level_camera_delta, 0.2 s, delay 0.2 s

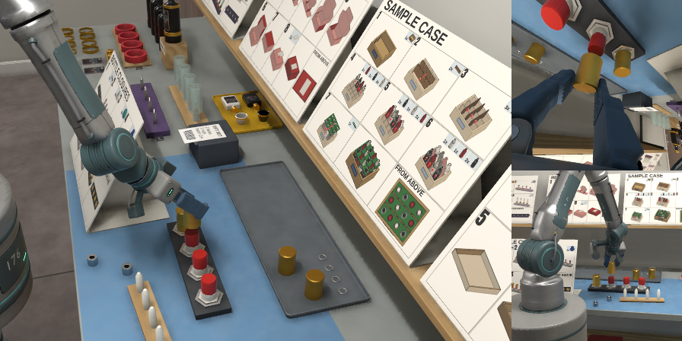R -126 745 1030, 49 75 45, -68 -1 74, 36. Base. Camera 881, 1 54 84, 100 -2 0

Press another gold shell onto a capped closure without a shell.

R497513498500500500490 B500500500
